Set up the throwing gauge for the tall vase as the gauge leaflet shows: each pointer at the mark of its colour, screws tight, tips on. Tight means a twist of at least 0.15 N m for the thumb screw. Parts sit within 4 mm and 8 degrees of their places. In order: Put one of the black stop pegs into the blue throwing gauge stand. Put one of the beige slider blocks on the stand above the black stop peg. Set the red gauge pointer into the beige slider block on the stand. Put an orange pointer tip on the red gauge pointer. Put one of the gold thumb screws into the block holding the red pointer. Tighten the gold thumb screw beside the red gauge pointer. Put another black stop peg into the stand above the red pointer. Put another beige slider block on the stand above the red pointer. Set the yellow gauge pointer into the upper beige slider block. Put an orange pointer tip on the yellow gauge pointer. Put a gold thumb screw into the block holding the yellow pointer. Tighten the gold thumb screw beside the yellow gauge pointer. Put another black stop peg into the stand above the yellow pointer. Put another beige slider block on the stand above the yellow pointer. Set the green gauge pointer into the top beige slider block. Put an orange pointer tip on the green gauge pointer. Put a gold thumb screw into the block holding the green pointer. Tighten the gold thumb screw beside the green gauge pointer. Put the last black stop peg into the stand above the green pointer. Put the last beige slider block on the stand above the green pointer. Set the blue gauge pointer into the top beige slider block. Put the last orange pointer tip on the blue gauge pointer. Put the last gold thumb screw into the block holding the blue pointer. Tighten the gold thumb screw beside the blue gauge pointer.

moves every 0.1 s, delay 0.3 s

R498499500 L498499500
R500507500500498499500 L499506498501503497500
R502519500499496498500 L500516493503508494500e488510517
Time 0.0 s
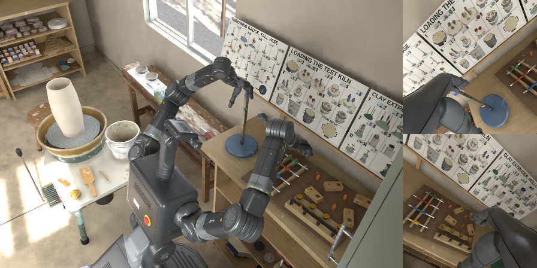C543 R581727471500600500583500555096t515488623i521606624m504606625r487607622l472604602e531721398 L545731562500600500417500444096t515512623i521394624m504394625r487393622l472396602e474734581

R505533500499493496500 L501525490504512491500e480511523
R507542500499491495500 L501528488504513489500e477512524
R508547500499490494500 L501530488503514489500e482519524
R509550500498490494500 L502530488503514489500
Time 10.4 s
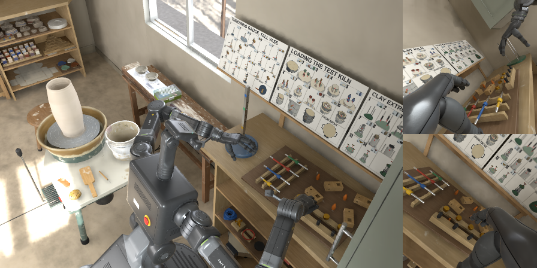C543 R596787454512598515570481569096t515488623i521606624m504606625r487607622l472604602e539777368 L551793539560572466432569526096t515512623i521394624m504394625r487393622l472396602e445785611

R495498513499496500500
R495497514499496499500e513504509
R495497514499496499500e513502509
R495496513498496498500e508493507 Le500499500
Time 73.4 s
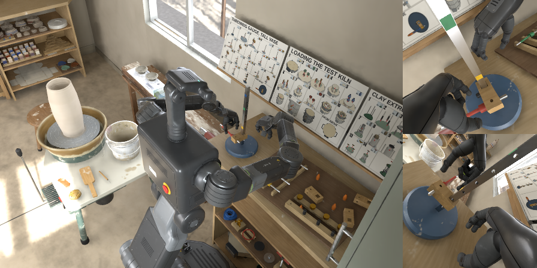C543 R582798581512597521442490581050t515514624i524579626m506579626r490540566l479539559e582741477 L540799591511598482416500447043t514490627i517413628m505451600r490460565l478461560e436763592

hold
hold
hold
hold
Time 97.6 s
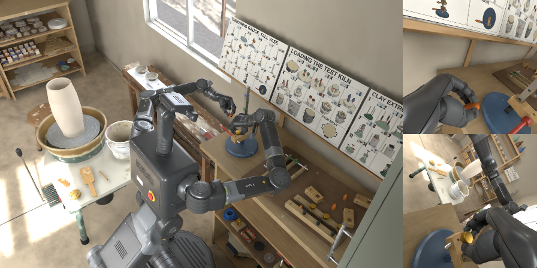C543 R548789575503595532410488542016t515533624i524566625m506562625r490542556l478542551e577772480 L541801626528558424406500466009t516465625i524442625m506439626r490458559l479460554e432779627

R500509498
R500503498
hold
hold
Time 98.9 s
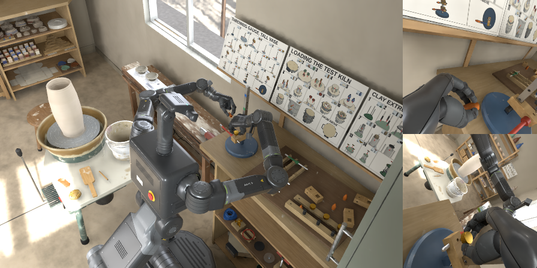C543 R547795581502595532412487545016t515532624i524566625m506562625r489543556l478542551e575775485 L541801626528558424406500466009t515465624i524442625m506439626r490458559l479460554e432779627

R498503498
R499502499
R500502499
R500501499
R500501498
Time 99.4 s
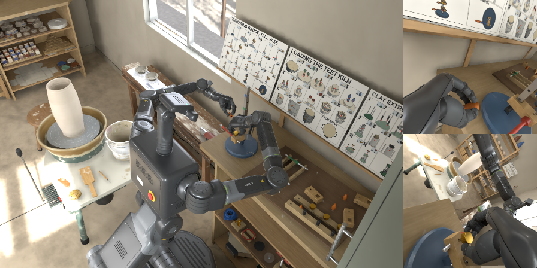C543 R547796581504594533412488546016t515532624i524566625m506562625r489543556l478542551e575776484 L541801626528558424406500466009t515465624i524442625m506439626r490458559l479460554e432779627

R500501498
R500502498
R500503499
hold
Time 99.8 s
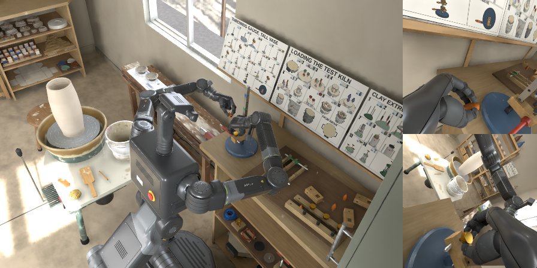C543 R547797581504594533412488546016t515532624i524566625m506562625r489543556l478542551e575776484 L541801626528558424406500466009t515465624i524442625m506439626r490458559l479460554e432779627

hold
hold
hold
R499498498501503499500t502513496i498491497m500494498e502496497
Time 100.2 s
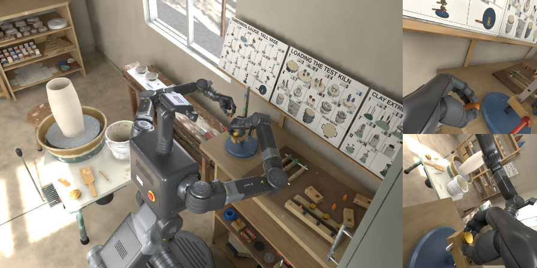C543 R547799581504594533412488546017t514532624i524566625m506562625r489543556l478542551e575777484 L541801626528558424406500466009t515465624i524442625m506439626r490458559l479460554e432779627

R499499498501508498500t502512497i498492498m500495498
R498499498501518497500t502511497i499493498
R498499498501528495500m500496498
R497499498501534494500
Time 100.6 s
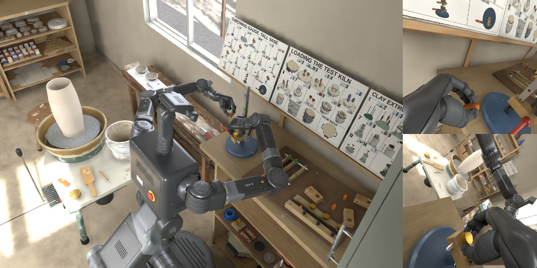C543 R547799581505594533413488547017t514532624i523566625m506562625r489543556l478542551e575777483 L541801626528558424406500466009t515465624i524442625m506439626r490458559l479460554e432779627

R496499499501535494500t501511497i499494498
R497499500500535494500
R497499500500535493500i499494499
R497499501499536493500t501511497
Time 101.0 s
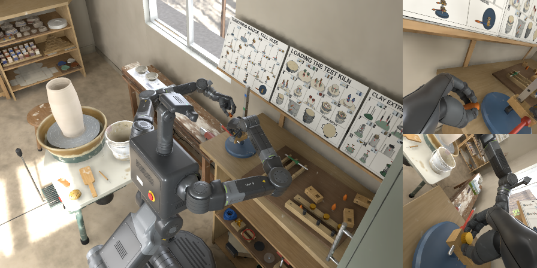C543 R546799581525593527438493578017t515532624i524566625m506562625r489543556l478542551e577771479 L541801626528558424406501466009t515465624i524442625m506439626r490458559l479460554e432779627

R498499501498534494500
R499498501498525496500
R499499500499513497500t501508498i499496499m500497499
R500499498499503498500t500503500i500499500m500499500
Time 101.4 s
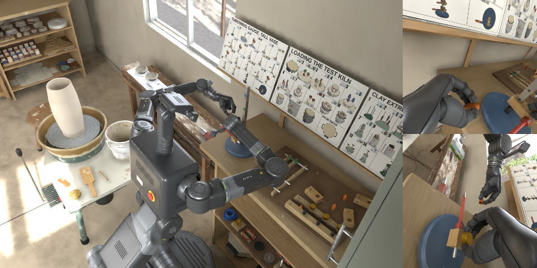C543 R546799581542590510482498598017t515532624i524566625m506562625r489543556l478542551e575765486 L541801626528558424406500466009t515465624i524442625m506439626r490458559l479460554e432780627

R500499497499494499500t500500499i500501500m500501500
R500499496499476500500t500499500i500501500m500502500
R500499495500460500500t500498500i500502500m500502500e515506467
R501499495500454500500t500498500i500502500m500503500e514503466
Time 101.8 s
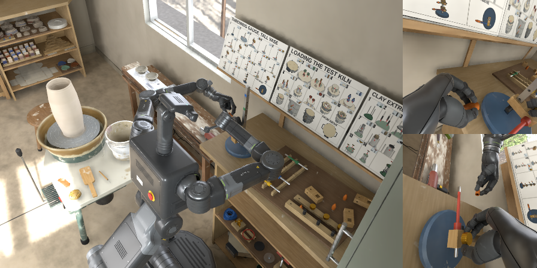C543 R546799581545589501498500600019t515530625i524566625m506562625r489543556l478542551e572763493 L541801626528558424406500466009t515465624i524442625m506439626r490458559l479460554e432779627

R502498495501455500500t500497500i500503500m500503500e510503473
R502498497501457501500
R502498497500458501500m500501499
R503499498500458501500i500499500e498514505
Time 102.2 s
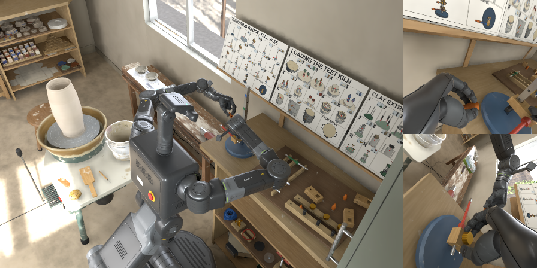C543 R546799581541589520455501589023t515529624i524569625m506565625r489543556l478542551e576764483 L541801626528559424406500466009t515465624i524442625m506439626r490458559l479460554e432780627

R503499498500455500500i500497500
R504498499501452500500i500496500m500499500
R503499499500450500500
R503499499500452500500t501503500i500501500m500501501r501497510l501497509e479497544
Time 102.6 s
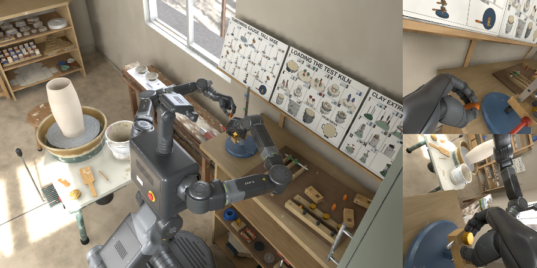C543 R546799581519589541409500541028t514527624i524570625m506568625r489543556l478542551e577768479 L541801626528558424406501466009t515465624i524442625m506439626r490458559l479460554e432780627

R501498499500466500500t501505500i500501500
R500498499500482500500
R500499498500493499500t500504500
Rt500501500i500499500m500498500
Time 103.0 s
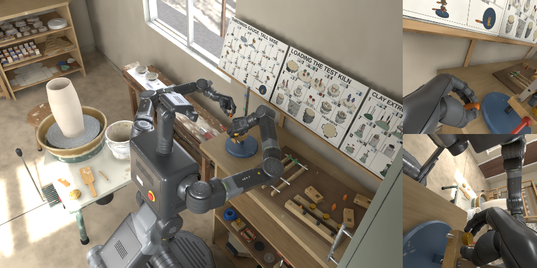C543 R547799581489589544403500476025t515528624i524569625m506568625r490540562l479539556e572771493 L541801626528558424406500466009t515465624i524442625m506439626r490458559l479460554e432779627

R500499499500503499500t500506498i500497499m500496498r500500499l500500498
R499499499500508500500t501510497i499495499m500495498r500500497
R498499498500521500500t501510497i499495499m500495498l501500497
R497499497500534500500r500500497e517503467
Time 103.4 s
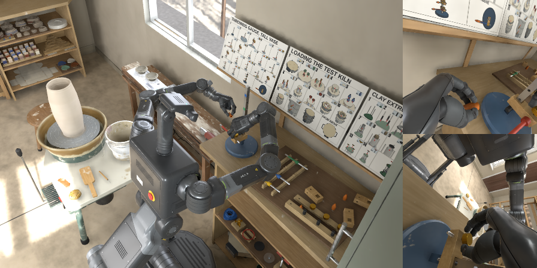C543 R547798581485589543406500466023t515531625i524568625m506568626r490540566l479539560e569770498 L541801626528559424406500466009t515465624i524442625m506439626r490458559l479460554e432779627

R496499497500541500500t501509497r500500497l501501497
R496499498500543500500
R496499499501543500500r500500497l500500498e510485474
R496499500501542500500l500500498e507477481
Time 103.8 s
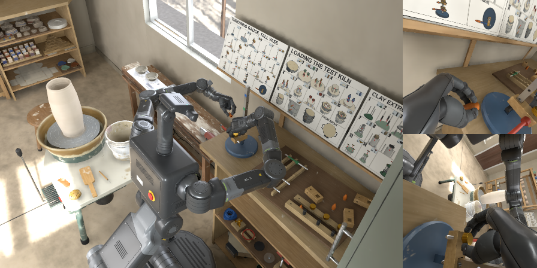C543 R547799581501589545400501500019t515533624i523567625m506566625r491540562l479539557e573771490 L541801626528558424406500466009t515465624i524442625m506439626r490458559l479460554e432779627

R497498501501541500500r499500497l500500498e503475491
R497499501501540501500e499487502
R498499501501540501500t501507498r500501498l500501498e496494511
R498499502501542500500t501506499i500497500m500497500
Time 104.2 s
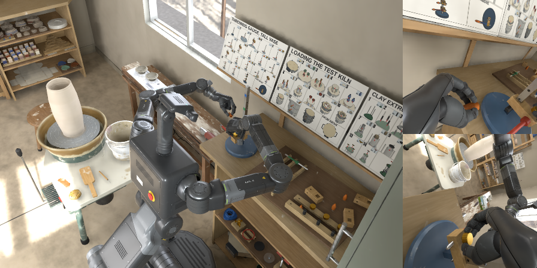C543 R546799581527589537418501557019t515533624i523567625m506566624r491540559l479540554e577766479 L541801626528558424406500466009t515465624i524442625m506439626r490458559l479460554e432779627

R499499502500543500500t501508498i500497499l500501499
R499498503501542500500t500509498i500496499m500497499r499502499l500501499
R500498502501532500500t500510497m500497499
R501499501501519500500
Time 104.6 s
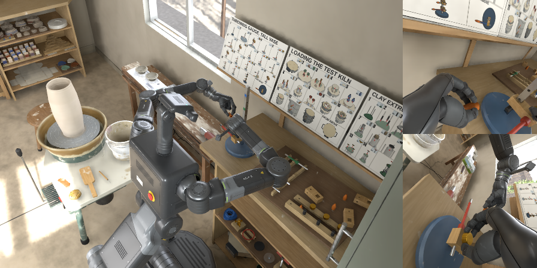C543 R546799581542589517462500593019t515532624i524566625m506566625r491541557l479541552e576761482 L541801626528558424406500466009t515465624i524442625m506439626r490458559l479460554e432779627

R501499499500508500500t501510497r500501500
hold
hold
hold
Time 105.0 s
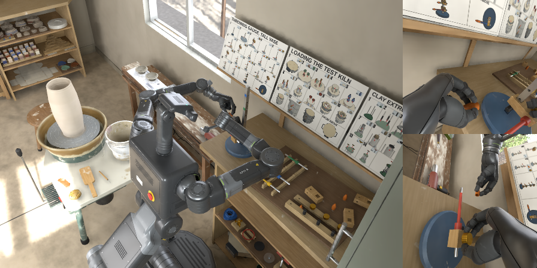C543 R545798581545589501500499600019t515532624i524566625m506565625r490542556l478542551e572758493 L541801626528558424406500466009t515465624i524442625m506439626r490458559l479460554e432779627

L486503499498496499500
L471508498495492498500
L458511496494490498500
L456511492494490497500
L464510487494490497500
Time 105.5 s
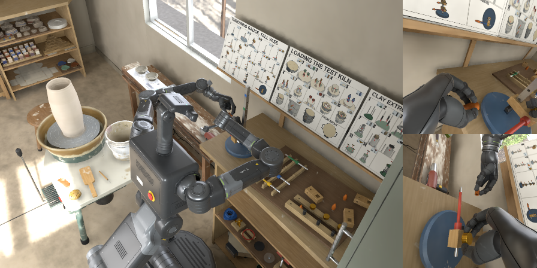C543 R545798581545589500501500600019t515532624i524566625m506565625r490543556l478542551e571758493 L540802626529558424406501465009t515465624i524442625m506439626r490458559l479460554e430780627

L478508483495492498500
Rt501508498i499497499 L494503482497496498500
Rt501506498i499498499m500498499 L504500483
Rt501507498i499497499 L505499489
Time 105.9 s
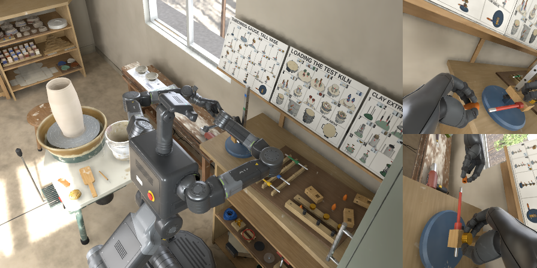C543 R545798581545589500501500600019t515532624i524566625m506565625r490543556l478542551e571758493 L524806624543550424413500451009t515465624i524442625m506439626r490458559l479460554e408779623

Rt501509498m500497499
Rt501510497i499496499
hold
hold
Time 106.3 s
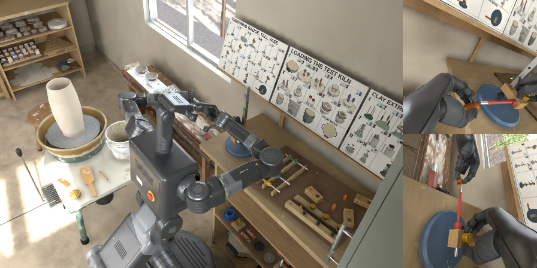C543 R545798581545589500501500600019t516532624i524566624m506565625r490543556l478542551e571758493 L523807618546547425415500448009t515465624i524442625m506439626r490458559l479460554e405778622

L503498498
L505498498499501500500
L506498499499502500500
L506498499
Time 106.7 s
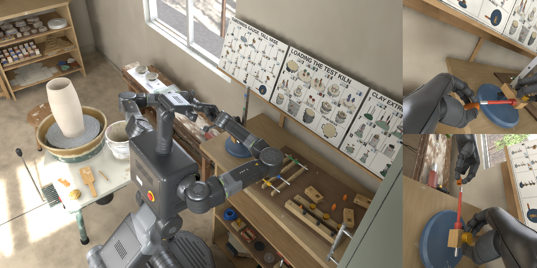C543 R545798581545589500501500600019t516532624i524566624m506565625r490543556l478542551e571758493 L523807618546547425415500448009t515465624i524442625m506439626r490458559l479460554e405778622

L504498498500501500500
L502499496
L501499496
L501498496
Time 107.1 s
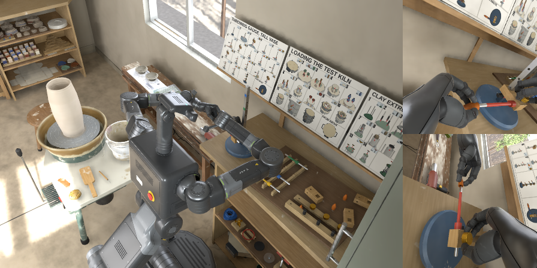C543 R545798581545589500501500600019t516532624i524566624m506565625r490543556l478542551e571758493 L525807618545546423414500450009t515465624i524442625m506439626r490458559l479460554e408779623

L501498497
L501499497
L501499497
Rt500509498 L501499497t501494499m500505498
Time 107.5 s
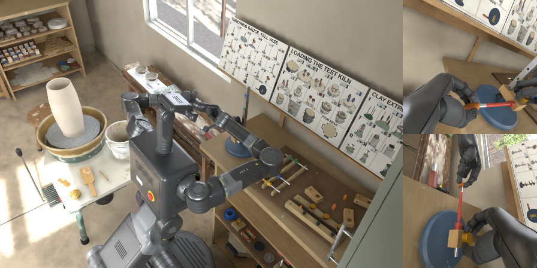C543 R545798581545589500501500600019t516532624i524566624m506565625r490543556l478542551e571758493 L526807617544546423413500450009t515465624i524442625m506439626r490458559l479460554e408780623

L501498497
Li499502500
Lt501492498
Lm500506498r500500499l500500499
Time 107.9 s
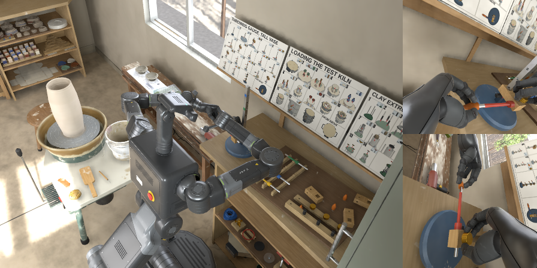C543 R545798581545589500501500600019t516532624i524566624m506565625r490543556l478542551e571758493 L526807617544546423413500450009t515465624i524443625m506439626r490458559l479460554e408780623

Ll500499499
Rt501516495i499493499m500494498 L501499498t502486495i499505498m500508496
Rt502522492i499491498m500491497 L501499497t503478491i499509496m500512494
Ri499490498 L502499496t504475490i498510496m499513493r500499498l500500499
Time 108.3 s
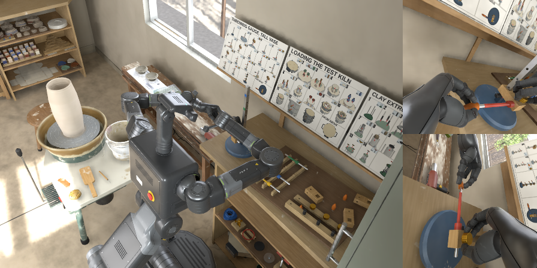C543 R545798581545589500501500600019t515532624i524566624m506565625r490543556l478542551e571758493 L526807616544546423413500450009t515465625i523443625m506439626r490458559l479460553e408779623

R500499500t502523491m500491496 L502499495
R500499501i498490497 L503498494i498508497m499513494
R499499502 L503498494l500499499
L503499493
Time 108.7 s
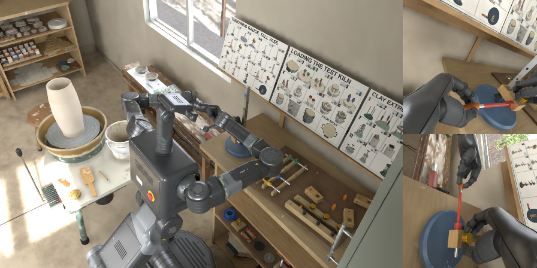C543 R545798581545589500501500600017t515533624i524565625m506564625r490543556l478542551e571758493 L526807616544546423413500450007t515464624i523444624m507440625r490458558l478459553e408780623

R498499502 L504499493
L504499493
hold
R499499501
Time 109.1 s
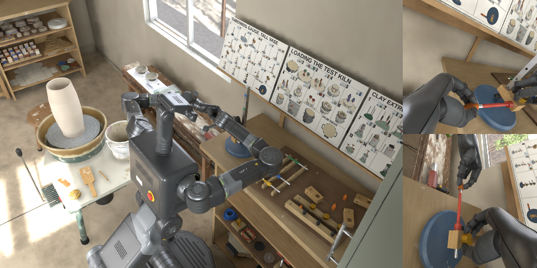C543 R545798581545589499501500600017t515532624i524564624m507563624r490543556l478542551e571758494 L527807615544546423414500450007t515464624i523444625m506440625r490457557l478458551e409780623

R500499500 L501499496
R500499498 L501499497
R501499498 L500500499
R501499498
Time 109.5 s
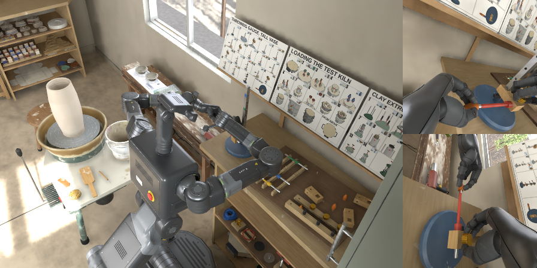C543 R545799582545589499501500600017t514531624i523564624m507563624r490543556l478542551e571758494 L527807615544546423413500450007t515464624i523444625m506441625r490457557l478458551e409780623

hold
Lt501476490r500499499
hold
hold
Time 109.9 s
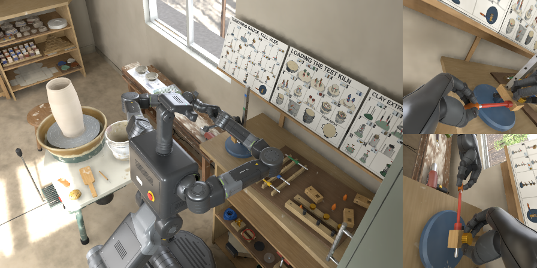C543 R545798581545589500501500600017t515532624i524565625m507564624r490543556l478542551e571758493 L527807615544546423413500450007t516464624i523444625m506441625r490457556l478458551e409780623

R501499499500497500500t502512497i499495499m499496499 L500498498501499500500t501479492i499507497m500510495
R501499498500492500500t500499500i500499500m500499500 L499497498501499501500t501482493i499505498m500509496
R501499497500476500500i500501500m500501500 L499497497501498501500t500484494
R501500496500460500500t499499500i500502500m501502500 L499497497502498501500t499490497i500502500m500506498
R502499495500454500500t499499500i500502500m500503500e514505466 L499497497
R501499495501456500500t499499500i500502500m500503500e510503473 L498497497501499501500t499490497
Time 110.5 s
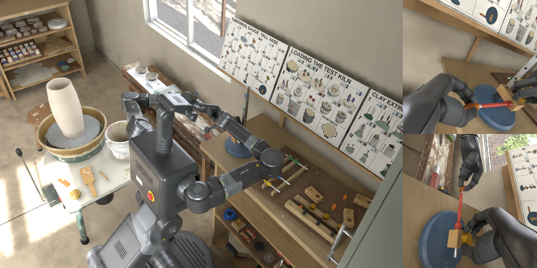C543 R545798581545589503492500600020t516530624i524566625m506564625r490543556l478542551e572758492 L527806615545547424414500449007t516464624i523444625m506440625r490457556l478458551e408779623

R501498496501459500500i500502500m500501500 L498497498501499501500t500489497
R501499497500460501500i500501500 L498497498502499501500t500490497i499502499m499506498
R502498498500459501500t500497500r500499504l501498502e499516504
R503499498500456501500t500496500i500499500m500501500l500498505 L499498498501499500500
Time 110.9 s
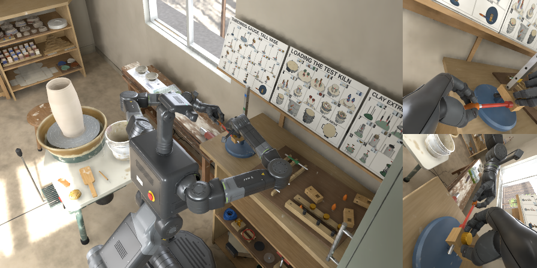C543 R546799581536589529436501577024t515529624i524568625m507568625r490543556l478542551e577761480 L526806614546549426415499447008t515465625i524443625m507440625r490457556l478458551e407778623

R503498498500454501500r500497504l500499504
R503499498500451501500r500498503l500500503 Lt499491497
R502499499501451500500t501502500m500499500r500499506l501500505e481500544
R501499500501463500500t501505500i500496500m500496500
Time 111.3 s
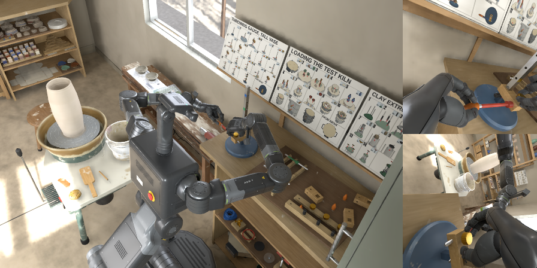C543 R547799581513589543404501528028t514526624i524569625m507568625r490542560l478539554e577767480 L526805614546551427416500446008t515465625i523443625m506440625r490457556l478458551e406777623

R500498499500479500500
R500498498499491499500t500504500i500496500m500496500
Rt500499500i500501500m500496500
R500499498500502499500t500502499i499500500m499500500
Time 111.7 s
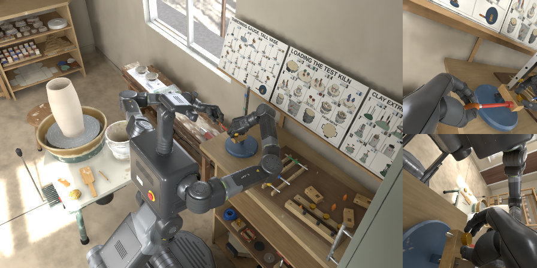C543 R546798581486589544404500471023t515528624i524567625m507566625r490540566l479539559e571769495 L526806614547551427416500446008t515465625i523443625m506440625r490457556l478458551e406777623

R500499499500506500500t501507498i499498499m499499499r500500498l500500498
R499500498500518500500t501509498i499496499m500498499r500500497
R498499498500532500500t501507499m500497499r500500497l501500497
R497499497500541500500m500496498r500500497e518498462
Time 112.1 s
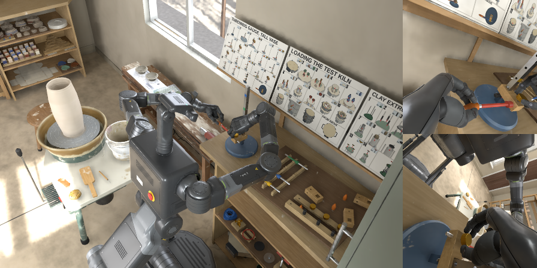C543 R546798581486589543405500469021t515529624i523566625m506565625r490540566l479539560e570769497 L526805614547551427416500446008t515465625i523443625m506440625r490457556l478458551e406777623

R497499498501543500500t501507498i500495499m500495498r500500497l501500498 Le502497501
R497499499501542500500t501509497r500500497l500500498
R497499500501541501500r500500497l500500498
R497499501501541501500i499495499r500500497l500500498
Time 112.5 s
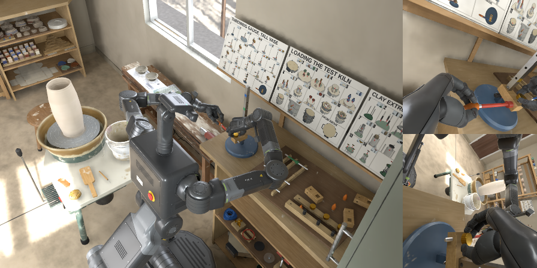C543 R546799581507589544401501513019t515531624i523566625m506565625r490540562l479540556e575769486 L526805614547551427416500446008t515465625i523443625m506440625r490457556l478458551e406777623

R497499500501540500500t501507498r500501497l500501498e499478499
R498499501501540500500i499496499m500496499l500501498e496488509
R498499502501541500500l500501498
R499499502500542500500i499496499r500501499
